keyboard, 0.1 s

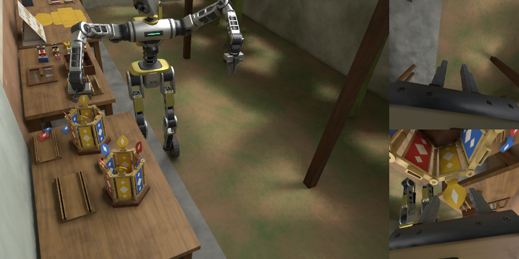R -568 965 1421, -11 87 47, -98 0 -22, 64. L 271 893 1663, 1 100 -1, 91 0 41, 30. Base. Camera 1233, 3 63 77, 100 -5 0

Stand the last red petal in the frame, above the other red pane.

R> a1 r8 s3
